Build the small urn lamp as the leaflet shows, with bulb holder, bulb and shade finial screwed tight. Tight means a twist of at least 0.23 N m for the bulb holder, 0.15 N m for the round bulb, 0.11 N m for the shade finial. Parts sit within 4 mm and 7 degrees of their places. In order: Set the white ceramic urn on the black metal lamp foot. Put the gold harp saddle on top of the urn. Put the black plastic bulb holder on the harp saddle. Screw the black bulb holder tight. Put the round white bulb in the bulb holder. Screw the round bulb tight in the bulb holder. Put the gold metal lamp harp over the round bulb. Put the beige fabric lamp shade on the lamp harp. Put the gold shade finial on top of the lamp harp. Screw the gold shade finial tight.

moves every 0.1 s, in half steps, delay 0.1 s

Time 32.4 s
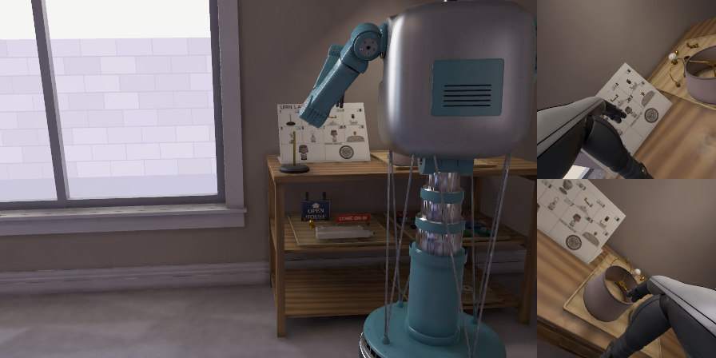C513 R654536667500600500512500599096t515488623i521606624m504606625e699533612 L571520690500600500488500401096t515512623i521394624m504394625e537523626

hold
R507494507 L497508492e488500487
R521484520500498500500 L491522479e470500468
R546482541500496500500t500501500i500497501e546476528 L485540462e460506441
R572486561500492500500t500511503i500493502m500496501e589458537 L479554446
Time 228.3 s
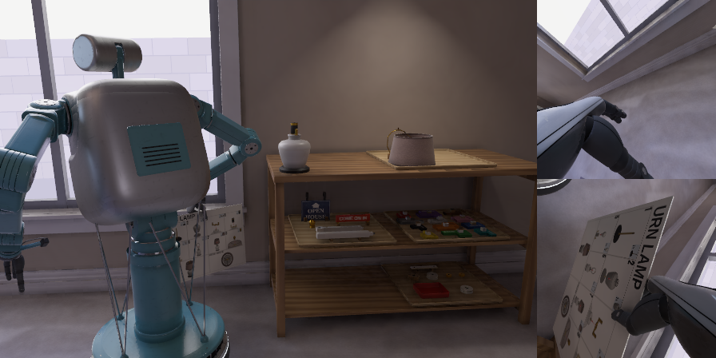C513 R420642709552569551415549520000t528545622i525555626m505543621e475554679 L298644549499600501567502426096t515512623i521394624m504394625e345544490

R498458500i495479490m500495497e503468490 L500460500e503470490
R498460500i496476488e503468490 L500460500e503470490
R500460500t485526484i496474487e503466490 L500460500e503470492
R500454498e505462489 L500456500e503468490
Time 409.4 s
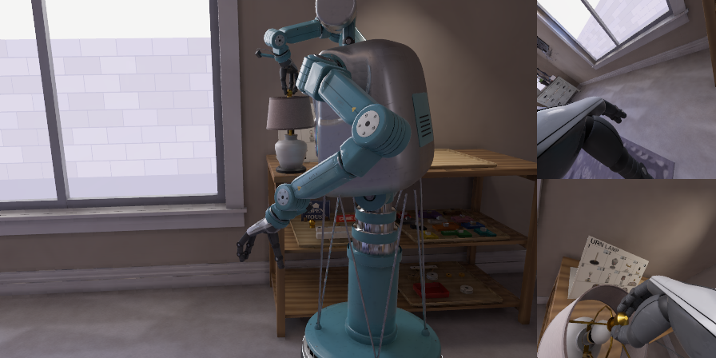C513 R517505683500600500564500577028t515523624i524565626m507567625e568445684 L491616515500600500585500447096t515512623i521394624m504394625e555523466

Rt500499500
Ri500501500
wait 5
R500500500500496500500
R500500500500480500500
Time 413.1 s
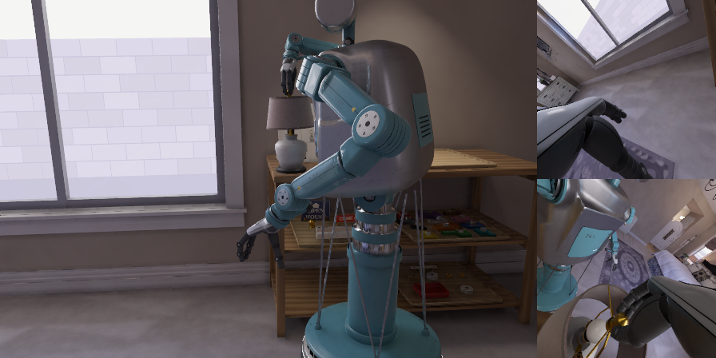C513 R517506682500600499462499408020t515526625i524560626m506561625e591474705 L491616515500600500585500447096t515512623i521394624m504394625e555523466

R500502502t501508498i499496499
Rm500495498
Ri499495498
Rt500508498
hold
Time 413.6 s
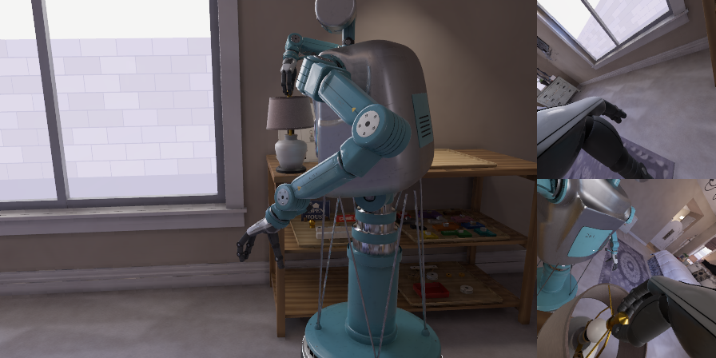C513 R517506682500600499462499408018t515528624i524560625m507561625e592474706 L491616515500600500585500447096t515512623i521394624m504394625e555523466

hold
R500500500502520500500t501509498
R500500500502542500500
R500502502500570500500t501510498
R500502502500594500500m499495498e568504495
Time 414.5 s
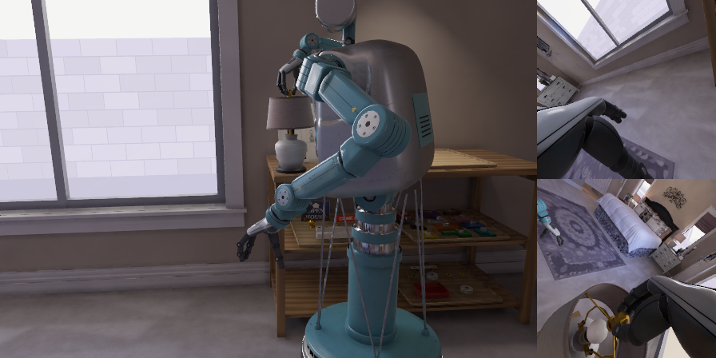C513 R517506683500600500403500478018t515528624i524561626m506561625e608475704 L491616515500600500585500447096t515512623i521394624m504394625e555523466

R502504502500608500500
R500504502500608500500e466448490
R501504504502608500500e444442487
R501504504502606500500e424442486
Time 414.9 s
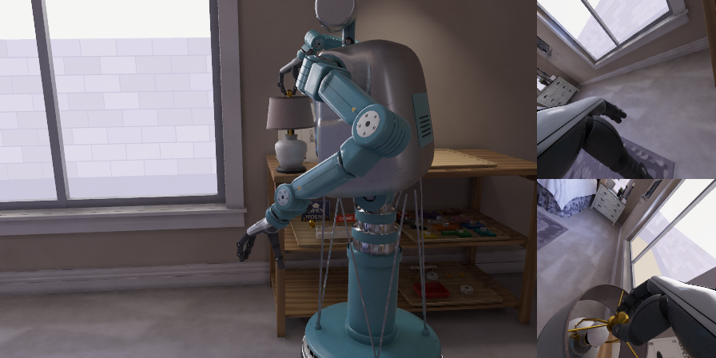C513 R517506683500600499415500552018t515528625i523560626m506561625e602466702 L491615515500600500585500447096t515512623i521394624m504394625e555523466

R500504502502606500500e412442477
R500504502500608500500e409436465
R502502502502608498500e410440457
R502502502502608498500e412452457
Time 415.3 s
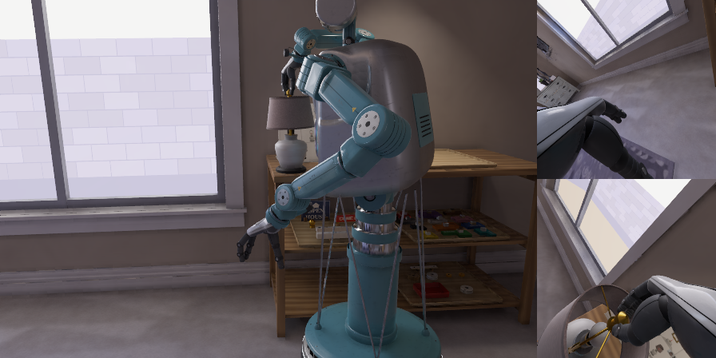C513 R517506683499600500475500597017t515528625i523560626m506560625e584453696 L491616515500600500585500447096t515512623i521394624m504394625e555523466

R502504500502608498500e418464456
R502504500500604500500t501508498i500496499m500496499e430474459
R502504500500584500500t500503500i500499500m500499500e449480464
R502504500500558498500t500499500i500501500m500501500e468478468
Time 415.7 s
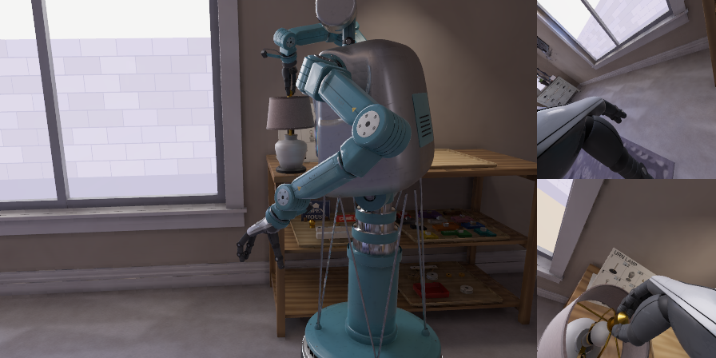C513 R518506684499600500548500588018t515527625i524560625m506560625e571447688 L491616515500600500585500447096t515512623i521394624m504394625e555523466

R502502500500532498500i500502500m500502500e483482478
Rt501499500i500503500m500502500
Rt501499500i500503500m500503500
R500502500500496500500t501495500i500507500m500506500
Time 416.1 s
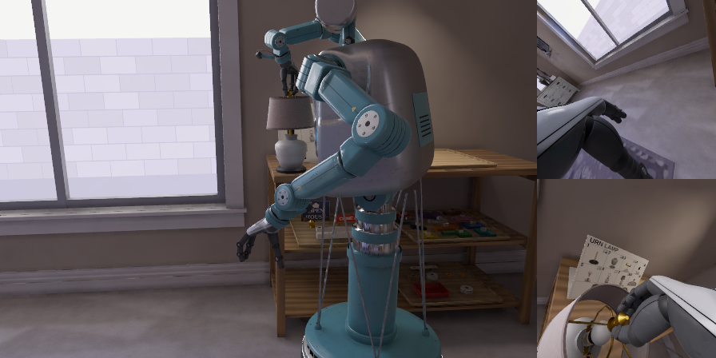C513 R518506684500600501564499577022t514525625i524562626m506563625e568445685 L491616515500600500585500447096t515512623i521394624m504394625e555523466

R500500498500480500500t501492499i500510500m500509500
R500500500500458500500t500494499
R500498500500430500500t500499500
R498500500500408500500t500502500
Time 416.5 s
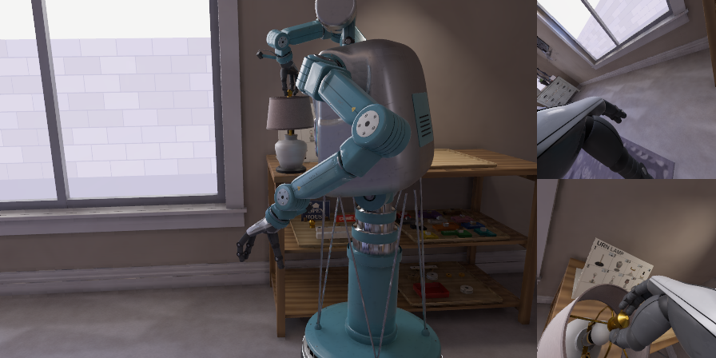C513 R518506684500600501547499588038t515518624i524572626m506571625e573446687 L491616515500600500585500447096t515512623i521394624m504394625e555523466

R498500500500396500500t500503500
R500500500500394500500
R500500498500394500500
R500500498500394498500e583578550
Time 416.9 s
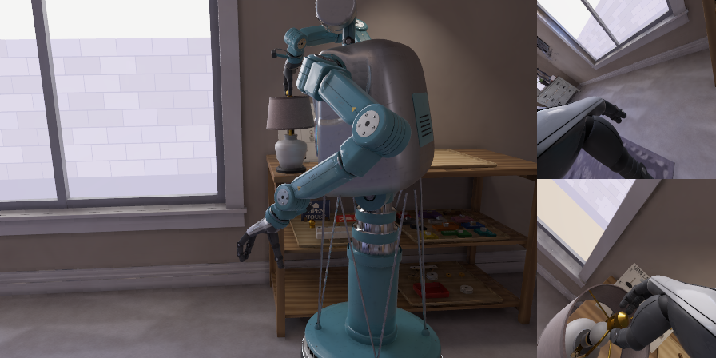C513 R517506683500600501474499597036t515521624i524573626m506572625e590454696 L491616515500600500585500447096t515512623i521394624m504394625e555523466

R500500498500394498500e581592546
R502500502498394500500e579584530
R502500502498394500500
R500500500500394500500
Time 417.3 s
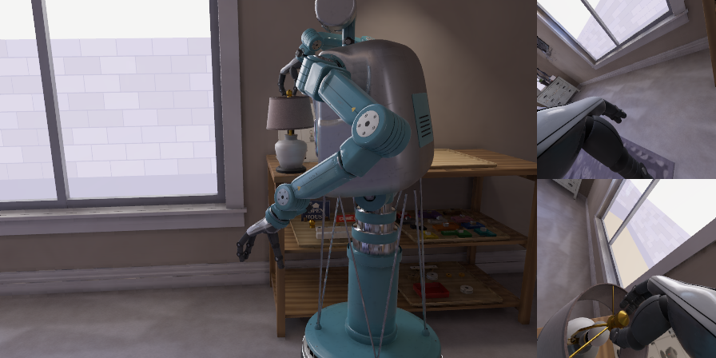C513 R517506683500600501414500551036t515521624i524573626m506572625e605470703 L491615515500600500585500447096t515512623i521394624m504394625e555523466

R498502500500394498500
R498500500498394498500
R500500500498394500500
R500500500498394500500e467500506
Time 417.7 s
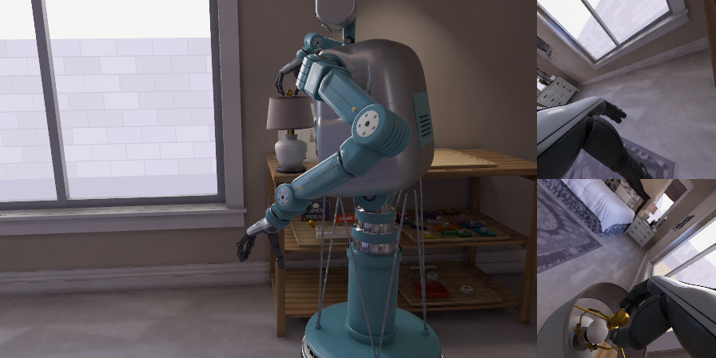C513 R517506683500600501403501477036t515521624i524573626m506572625e607477705 L491616515500600500585500447096t515512623i521394624m504394625e555523466

R500500500500392500500e446490505
R498500498500396500500t500502500i500497500m501497500
R498500498500416500500t500505500i500494500m501495500
R500498498500440500500m500495500
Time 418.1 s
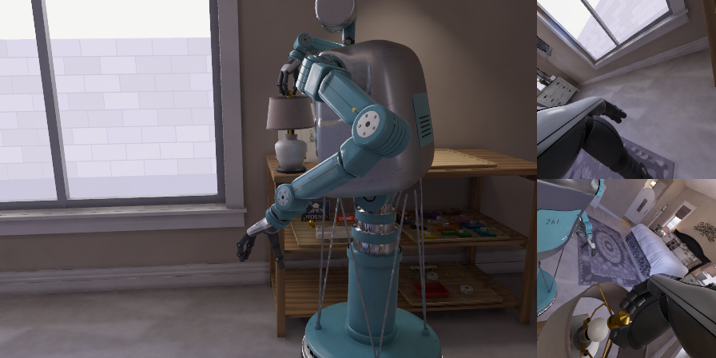C513 R517506683500600500444500417034t515522624i524571626m506571625e595476706 L491616515500600500585500447096t515512623i521394624m504394625e555523466

R502500498500468500500t500504500i500494500m500495500
Rt500504500i500494500m500495500
Rt500504500i500494500m500495500
Rt500504500i500494500m500495500
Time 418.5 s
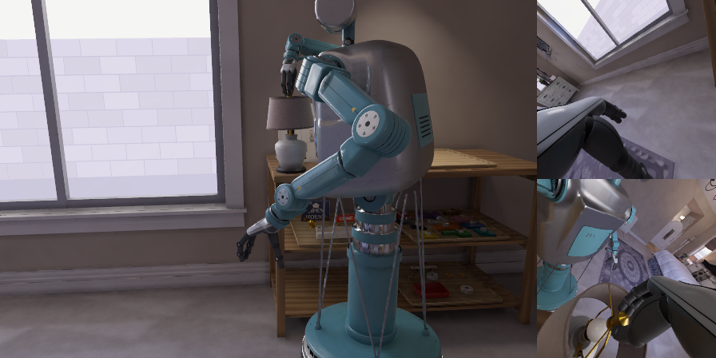C513 R517506683500600500462500408022t515527624i524563626m507564625e591476706 L491616515500600500585500447096t515512623i521394624m504394625e555523466

Rt500499500i500499500m500497500
Rt500504499i499497499m500499499
Rt500509498i499496498m500498498
R500500502502510500500t501512497i499494498m500496498
R500500502502528500500
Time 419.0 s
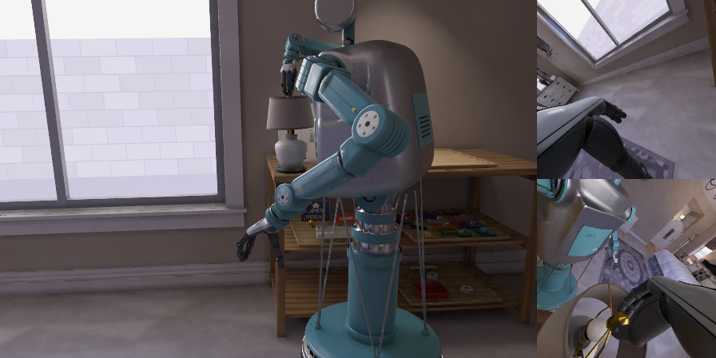C513 R517506683500600500461500408019t515528624i524562626m507562625e592476706 L491616515500600500585500447096t515512623i521394624m504394625e555523466

R500500500500556500500t501511497m499495498e546498498
R500502502500584500500i499493498
R500502502500600500500
R500502502500606502500
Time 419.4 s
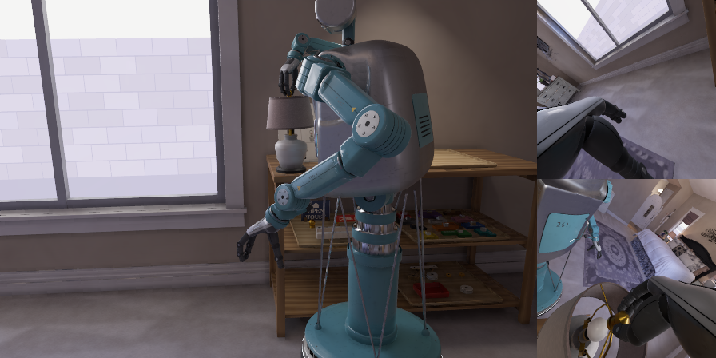C513 R517506683501600501424501435018t515529624i524562626m506562625e603476705 L491616515500600500585500447096t515512623i521394624m504394625e555523466

R500502502500606502500
R500502502500606502500e523486493
R500502502498608502500e501470492
R500502502498608502500
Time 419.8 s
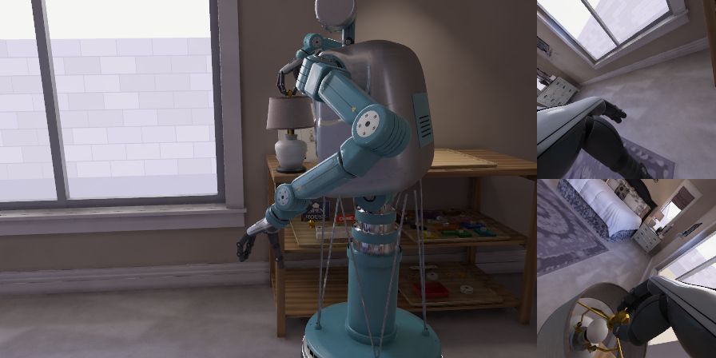C513 R517506683501600501400501506017t515529624i524562626m506562625e608474704 L491615515500600500585500447096t515512623i521394624m504394625e555523466

R500502502500608500500
R500502502500608500500e433436484
R500502500500608500500e422430476
R502502500500606500500e411432469
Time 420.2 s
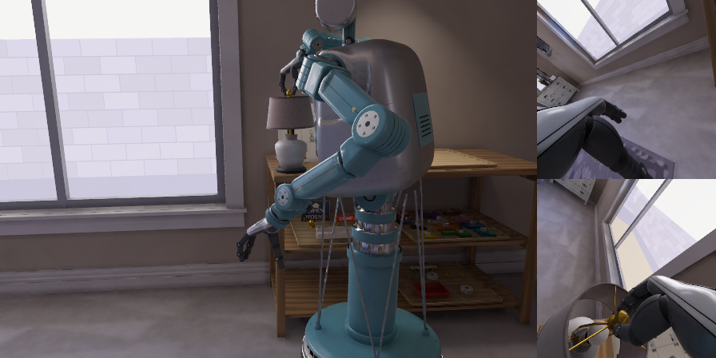C513 R518506683500600500433500574017t515529624i524561626m506562625e596461701 L491616515500600500585500447096t515512623i521394624m504394625e555523466

R500502500502606500500e407440464
R500502500502608500500t503510498m500496499e408452461
R500502500500608500500e415458454
R500502500500606500500e427458451
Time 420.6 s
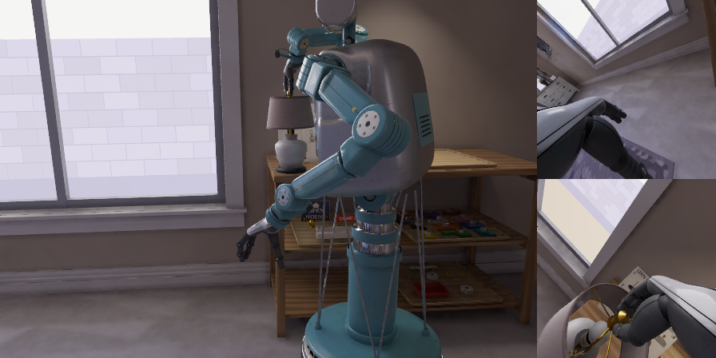C513 R518506683500600501504499600017t515529624i524561626m506561625e578451693 L491616515500600500585500447096t515512623i521394624m504394625e555523466

R502502498500594500500t501506499i499497499m500498500e440472459
R502502498500572500500t499500500i500501500m500501500e458486471
R500502500500544500500e475490481
R500502500500520500500t500499500i500502500m500502500e491492489
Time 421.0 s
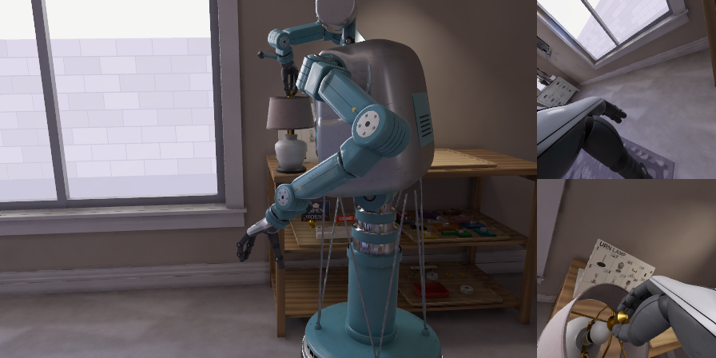C513 R518506683500600500561499580020t514527625i524562626m506562625e569446686 L491616515500600500585500447096t515512623i521394624m504394625e555523466

Rt501499500i500503500m500503500
Rt501498500i500503500m500503500
R498500500500488500500t501492500i500509500m500508500e508494497
R500500500500470500500t501493500e518492500
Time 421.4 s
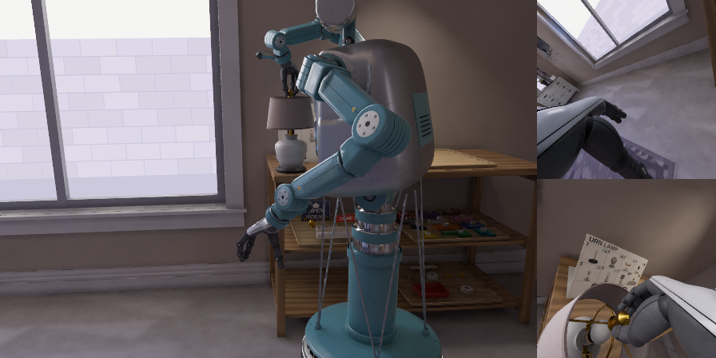C513 R518507683501600500564499577025t514525625i524565626m506565625e569445685 L491616515500600500585500447096t515512623i521394624m504394625e555523466

R500498500500444500500t500497500m500506500e534496510
R498498500500416500500e552512532
R498498502500400500500t500501500
R500500502500396500500
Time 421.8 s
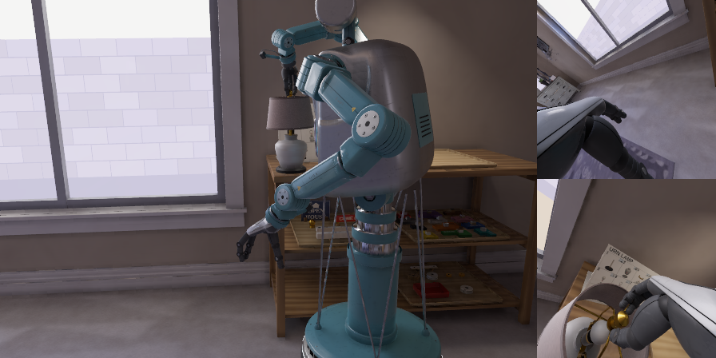C513 R518506683501600501522499598037t515521625i524572626m506572625e578447690 L491615515500600500585500447096t515512623i521394624m504394625e555523466

R500500500498394500500
R500500498498394500500e587570551
R500500500500394500500e583586548
R500502502500394500500
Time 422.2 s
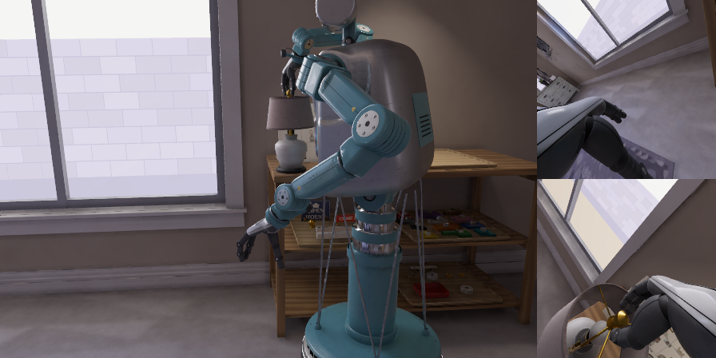C513 R518506683500600500448500585037t515521625i524572626m506572625e596461700 L491615515500600500585500447096t515512623i521394624m504394625e555523466

R500502502500394498500
R500500500500394498500
R498500500498394500500
R498500500498394500500
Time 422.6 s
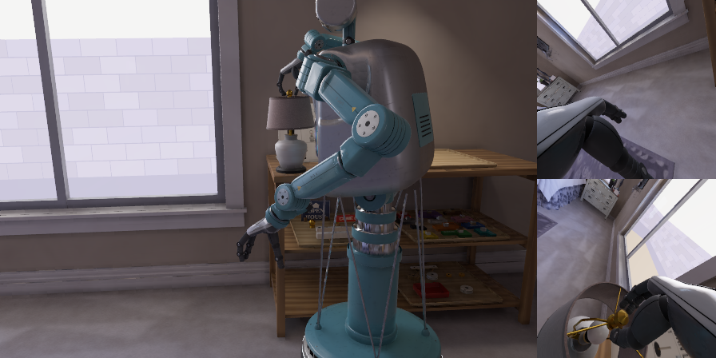C513 R518506683501600501403500525037t515521625i524572626m506572625e608474704 L491615515500600500585500447096t515512623i521394624m504394625e555523466

R498500500498394500500e497514504
R500500498498392500500
R500500498500392500500
R500502500500392500500
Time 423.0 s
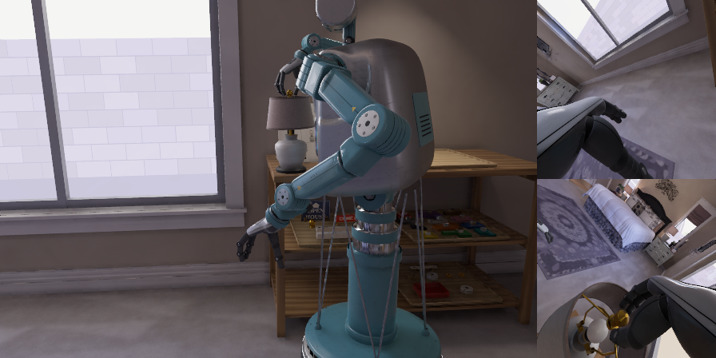C513 R518506683500600500413500450037t515521625i524572626m506572625e604477705 L491616515500600500585500447096t515512623i521394624m504394625e555523466

R498500500500406500500t500506500i500494500m500496500e432490503
R500500498500428500500e443488499
R502500498500456500500t500506500i500494500m500496500
R502500500500480498500t500505500i500494500m500496500
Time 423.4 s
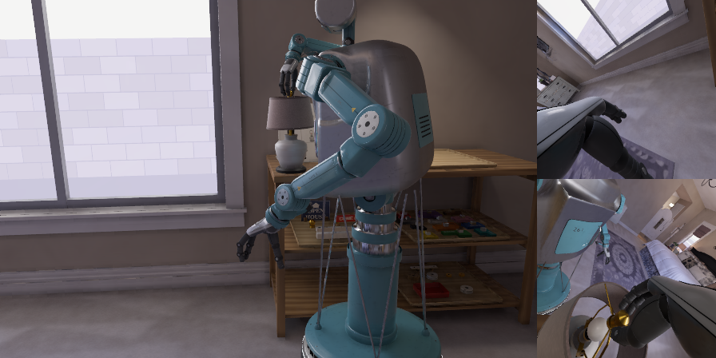C513 R517506683500600500457500410027t515526625i524567626m506569625e593475706 L491616515500600500585500447096t515512623i521394624m504394625e555523466

Rt500505500i500494500m500496500
R498500500502500500500t500505500i500494500m500496500
Rt500500499i499499499m500496500
Ri499499499m500496500
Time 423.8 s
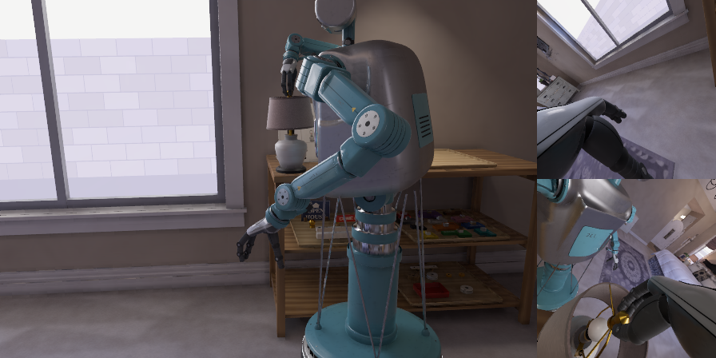C513 R517506683500600500462500408020t515529625i525562626m506565625e592475706 L491616515500600500585500447096t515512623i521394624m504394625e555523466

Rt500502499i499497499m501500500
R500500500500504500500t501508499i500495500m500500499
R500500500500520500500t501511498i499494499m500498499
R502500502500540500500
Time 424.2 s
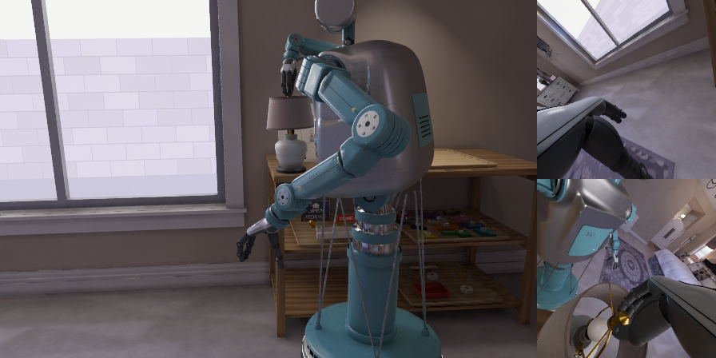C513 R517506683500600500459501409019t515529624i524562626m506564625e593475706 L491616515500600500585500447096t515512623i521394624m504394625e555523466

R502500502500570500500
R500502500500594500500m500496498
R500502500500604502500t502509498i499494498e563500492
R498502500500606502500t503510497
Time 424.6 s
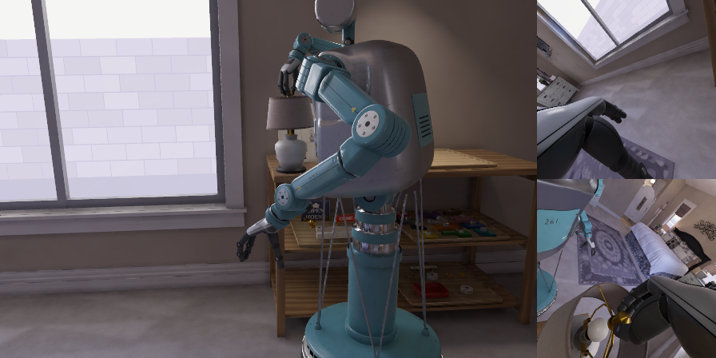C513 R517506683501600501418501443018t514530624i524562626m506564625e605476705 L491616515500600500585500447096t515512623i521394624m504394625e555523466

R498502500500606502500t503512497i499493498m500496499
R500502500500606500500
R500502500500608500500e487466494
R500502500500608502500t502511497m500495498e464450490
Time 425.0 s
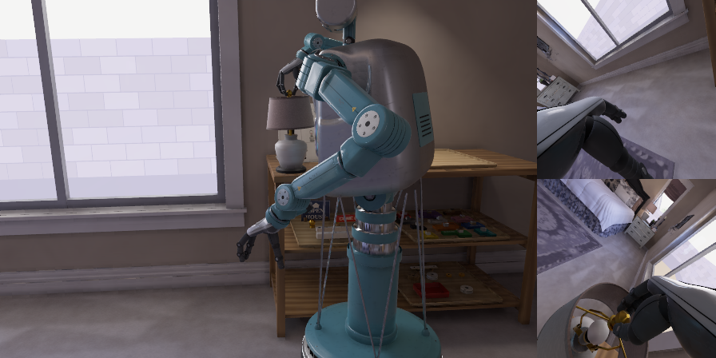C513 R517506683501600501401501516017t515530624i524562626m507564625e607472704 L491616515500600500585500447096t515512623i521394624m504394625e555523466

R498502500500608502500e444438485
R498502502500608502500e425430479
R498502502500608500500e414430471
R500502500500608500500e409436463
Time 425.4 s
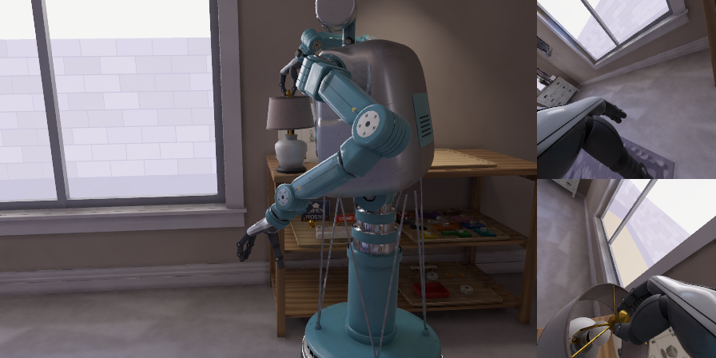C513 R517506683500600500441500581017t515530624i524561626m507563625e593459700 L491615515500600500585500447096t515512623i521394624m504394625e555523466

R500502500500608500500e408448459
R500502502500606500500e412460461
R500502502500606498500e421462454
R500502500500602500500t502509498i499495498m499497499e431466452
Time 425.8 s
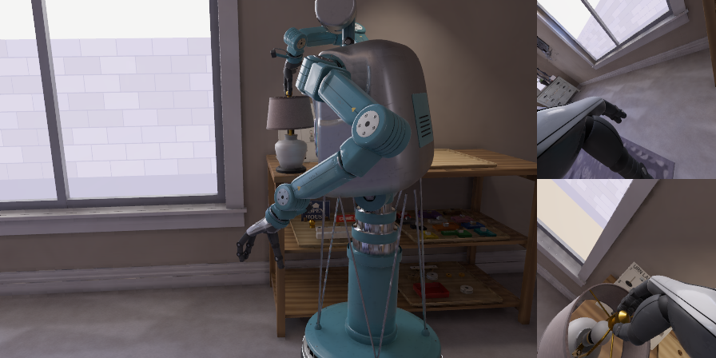C513 R517506683500600500514500599017t514530624i524561626m507563624e575449691 L491615515500600500585500447096t515512623i521394624m504394625e555523466

R500502500502584500500t501503500i500498500m500499500e449480464
R500502500500558500500t500499500i500501500m500501500
R500502500500530500500i500502500m501502500
Rt500499500i500503500m500502500
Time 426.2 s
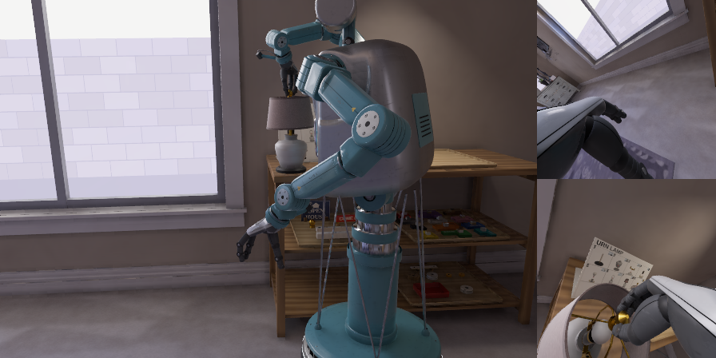C513 R518506683500600500563500578020t514528625i525562626m507564625e568447686 L491616515500600500585500447096t515512623i521394624m504394625e555523466

R500500500500502500500t500498500i500503500m500503500
R500500500500496500500t501495500i500507500m500505500
R500500500500480500500t501493500i499509500m500507501
R500500500500458500500t501495500m500505501
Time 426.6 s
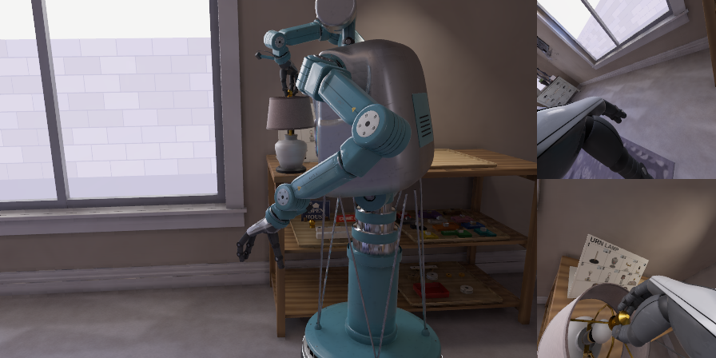C513 R517507683501600500562499578028t514525625i524568626m507569625e568447686 L491616515500600500585500447096t515512623i521394624m504394625e555523466

R502500502498430500500i500503500
R500500500498408500500e562510530
R500500500500396500500e577518534
R500498500500394500500e586532539
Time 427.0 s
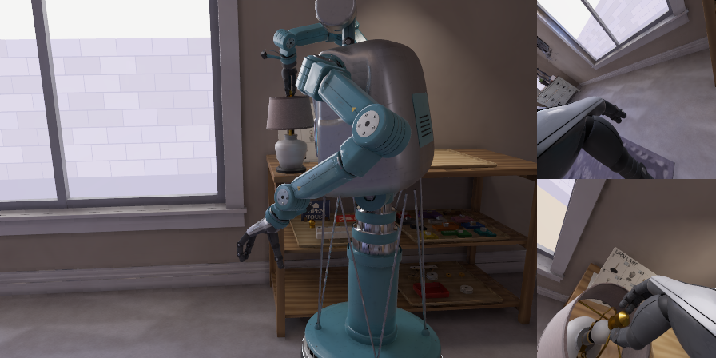C513 R517507683500600500513500599036t515521625i524573626m507572626e580449692 L491615515500600500585500447096t515512623i521394624m504394625e555523466

R500500500498394500500e589552547
R500498500498394500500e587576549
R500500500500394500500e584584542
R500502502500394500500e578578528
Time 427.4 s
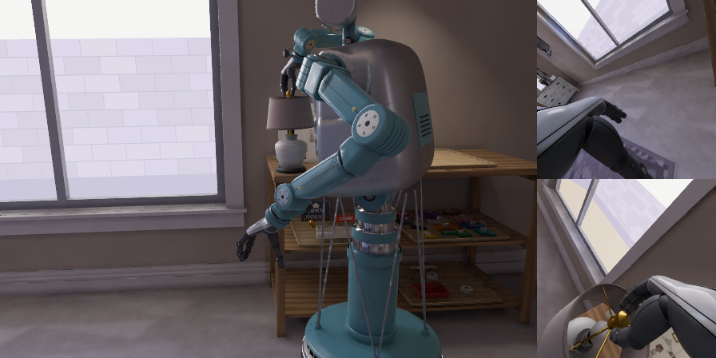C513 R517506683501600500440500580036t515521625i524572626m507572626e598463701 L491616515500600500585500447096t515512623i521394624m504394625e555523466

R500500500500394500500e569566517
R502500500498394500500e552556511
R500502500498394500500
R498500500498394500500
